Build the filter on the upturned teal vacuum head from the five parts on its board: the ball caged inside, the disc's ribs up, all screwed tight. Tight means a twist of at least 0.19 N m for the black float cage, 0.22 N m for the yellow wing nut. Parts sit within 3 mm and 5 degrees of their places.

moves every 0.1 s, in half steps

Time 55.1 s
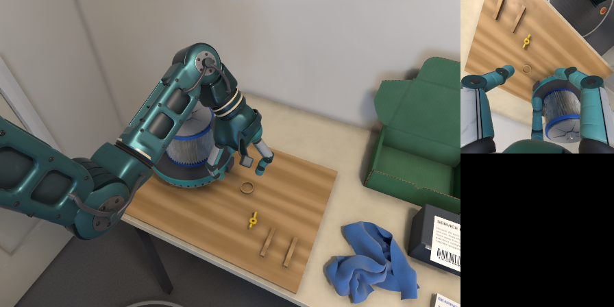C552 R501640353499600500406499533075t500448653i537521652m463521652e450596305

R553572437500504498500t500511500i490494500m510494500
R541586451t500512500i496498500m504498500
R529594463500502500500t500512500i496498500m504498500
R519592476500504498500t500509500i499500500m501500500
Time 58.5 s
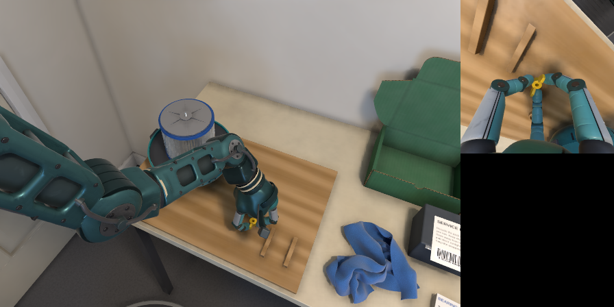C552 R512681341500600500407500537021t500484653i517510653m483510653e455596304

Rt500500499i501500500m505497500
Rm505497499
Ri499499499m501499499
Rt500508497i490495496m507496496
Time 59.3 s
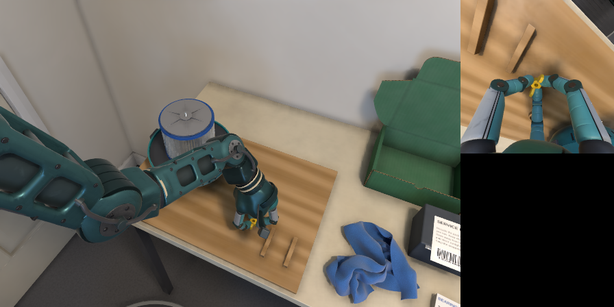C552 R512681341500600500407500537013t500484652i512507650m488507651e454596304

R498458500500492500500m517489489
R498432500500490500500m517489489
R496414500500488500500i486491492m516489489
R492398506500484500500i487491492m516488489
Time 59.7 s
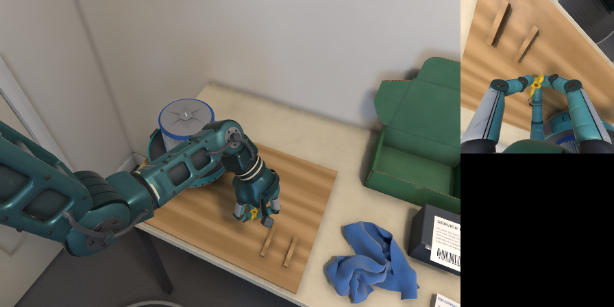C552 R511671341500600500405500532012t500484652i511507650m488507651e450598299

R486390512500482500500i487491492m516488489
R482388520500482502500i487491492m516488489
R477394529498484502500i487491492m516487490
R469404541498484502500i487491492m515487490
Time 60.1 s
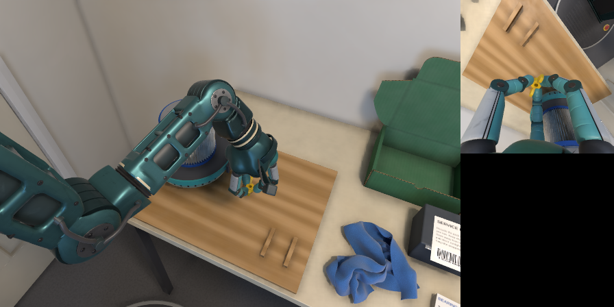C552 R507645345501600500402500519012t500484652i511507651m488507651e448598298

R459414551500482502500i487491492m515487489
R445430565500482502500i488491492m515486489
R436446577500482500500t500518491i488490492m515486489
R430470584500484500500i488490492m515486489
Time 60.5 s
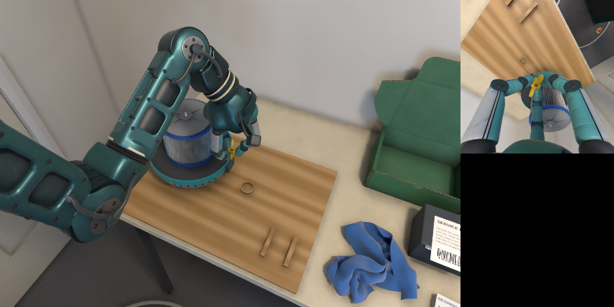C552 R498631355500600500400500507012t500484652i511506650m488507651e448597305

R428488584500484502500i488490492m515486489
R428498588500484502500i488490492m515485489
R430498590500484502500i488490492m514485489
R434502587500484502500i489490492m514485489
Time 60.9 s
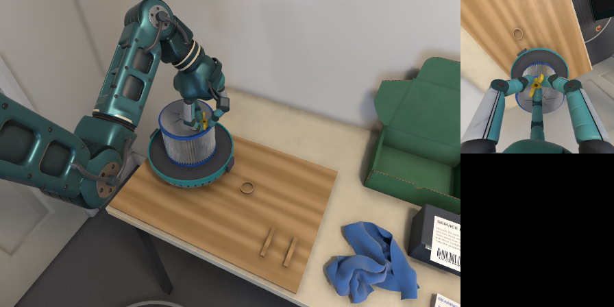C552 R481629376500600499400500494012t500484652i511506650m488507651e446593316

R442504575502486500500i489490493m514485489
R457508553502490500500i489490493m514484489
R475510531500492500500t499518490i490490493m514484489
R488508514t499518490i490490493m514484489
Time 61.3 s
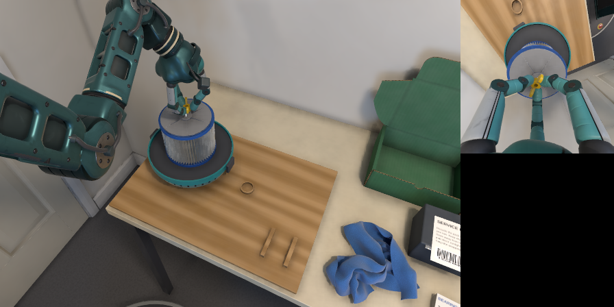C552 R472630387501600499401500487012t500484652i511506650m488507651e443590323

R496504506t499518490i490490493m514484489
R500500502502500502500t499518490i490490493m514484489
R500500500t499518490i490490493m514484489
Rt499518490i491490494m514483489
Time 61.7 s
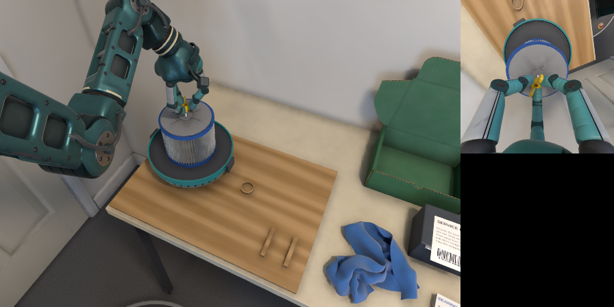C552 R471631389500600500401500485012t500484652i511506650m488507651e443590323

Rt499518490i491490494m514483489
Rt499518490i491491494m513483489
R498504498t499518490i491490494m513483489
R496508498t499518490i491490494m513483489
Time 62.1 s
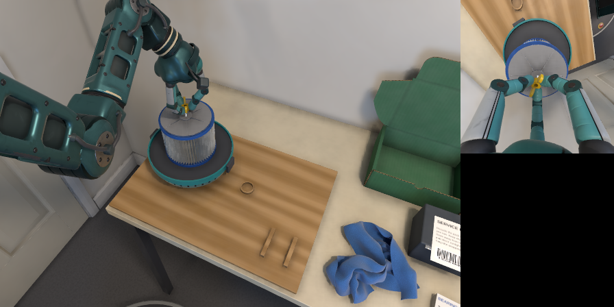C552 R471631388500600500401500485012t500484652i511506651m488507651e443590323

R496510498t499518490i492491494m513483489
R498508498t499518490i492491494m513483489
R498506498t499518490i492491495m513482489
R500508500t499518490i492491495m513482489
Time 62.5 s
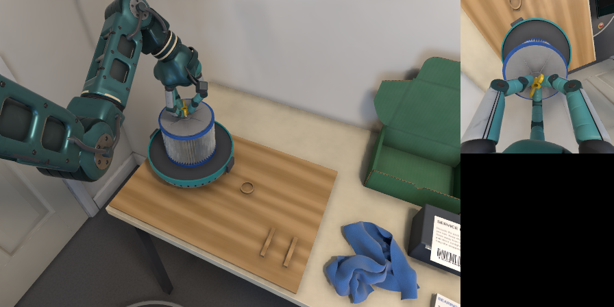C552 R470633388500600500401500485012t500484652i511507651m488507651e443591322

R500508500t499518490i492491495m513482489
R502508500t499518490i492490495m513482489
R500506500t499518490i493490495m513482489
Rt499518490i493490495m513482489
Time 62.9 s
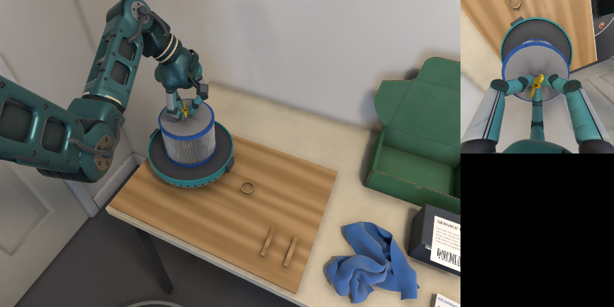C552 R471634388500600500401500485012t500485652i511507651m488507651e443591322

Rt499518490i493490495m513482489
Rt499518490i493490495m513482489
Rt499518490i493492495m514485489
Rt499509496i497495498m507492496
Rt500499500i500500501m500500501
R500498500i501501500m499500500
Rt500499500i501501500m499501500
R500498502t500499499i502501499m498501499
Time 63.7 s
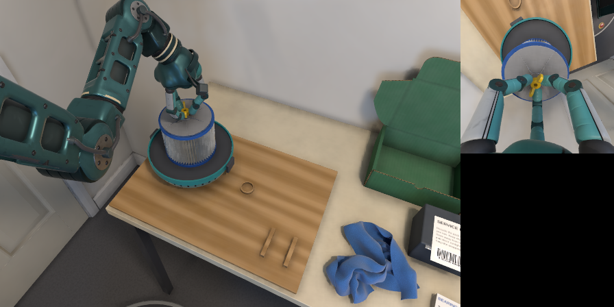C552 R470634388500600500401500485017t500482653i513507651m486508652e443591322

R500498500t500498499i503502499m497502499
R500496500t500491500i509505501m491505500
Rt500486500i514508501m486508500
R490496500t500483500i517510501m484509500
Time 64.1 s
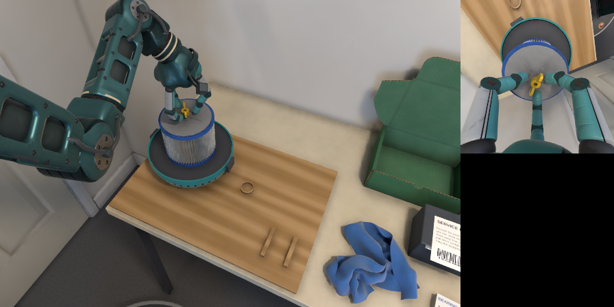C552 R470633388500600500401500485041t500470652i523513652m475514652e443591322

R476496499m489507501
R470498485500494500500t500494500
R475500465500486500500
R473500459500478500500
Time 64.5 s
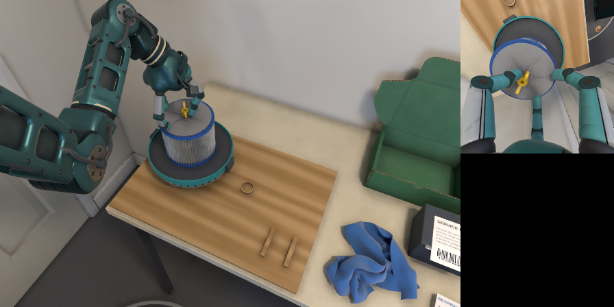C552 R465633384500600500402500479060t500461652i533519652m467519653e440593318

R465500467500476500500
R460502487498476500500
R460502509500476500500t500504500
R473502529500476500500
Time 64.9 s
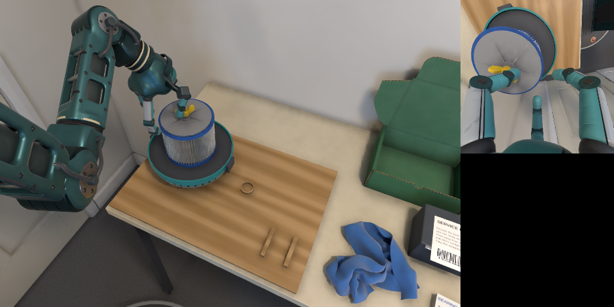C552 R457633382500600500408500462061t500460653i533519652m467519653e438595312

R493502540500476500500t500504500
R517502540500476502500t500502500
R541502527500476502500
R550502507500476500500t500498500
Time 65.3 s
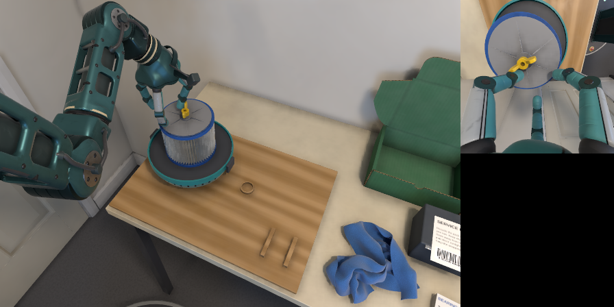C552 R460634388500600499415500448058t500465652i533519652m467519653e439594316

R552500483502476500500t500497500
R539500461502476500500t500496500
R523498445500478500500t500496500
R501500442500478500500t500497500
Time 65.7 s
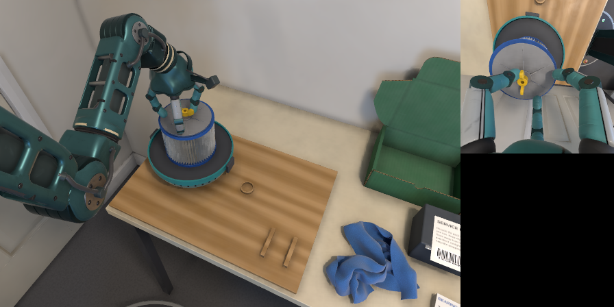C552 R468633381500600500426500432062t500459653i533519652m467519653e442596309

R481500450500476500500
R465502471498476500500t500502500
R456502495498476500500t500504500
R460502519500480500500t500505500
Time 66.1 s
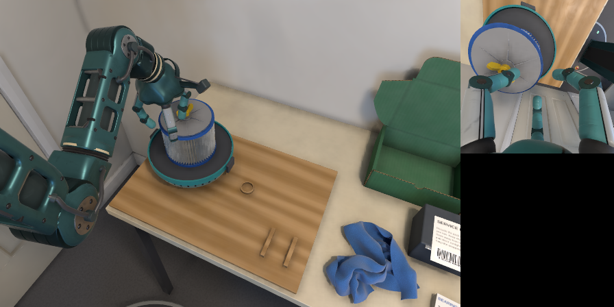C552 R462634376500600500439500421062t500459653i533519652m467519653e440598301

R475500539500484500500t500505499
R497498546500490500500
R517500546
R535502531
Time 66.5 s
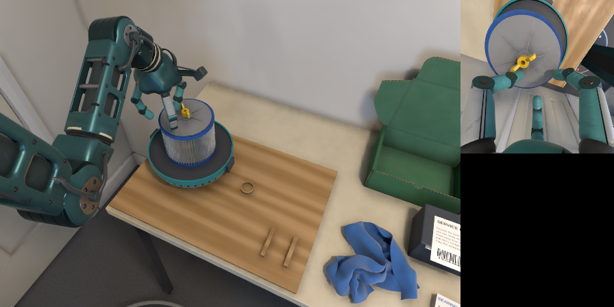C552 R461634385501600500444500417058t500465651i533519652m467519653e440597308

R546504511t500497501
R546504485t500496501
R535502465t500496501
R517500456500500500500t500496501
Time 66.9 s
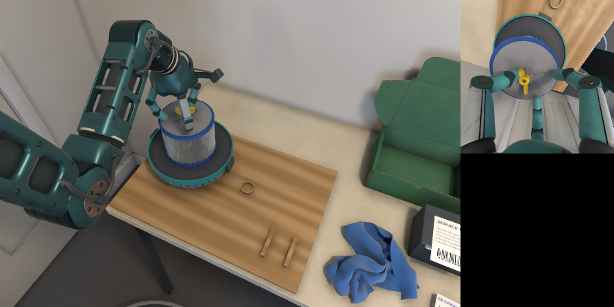C552 R469634383500600500444500417061t500461652i533519652m467519653e443597307

R495500452
R475500463t500502500
R460502479
R454502501t500506499
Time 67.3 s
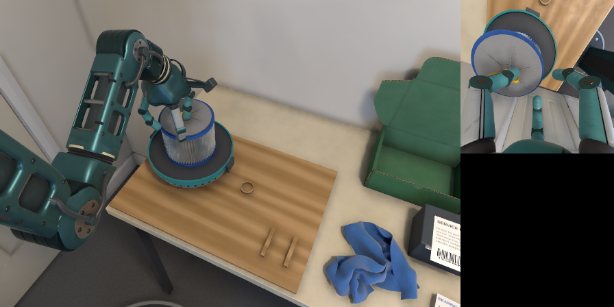C552 R466634376501600500444500417063t500457653i533519652m467519653e440598301

R455502525t500506499
R469500543t500505499
R491496550
R517498544t500499500
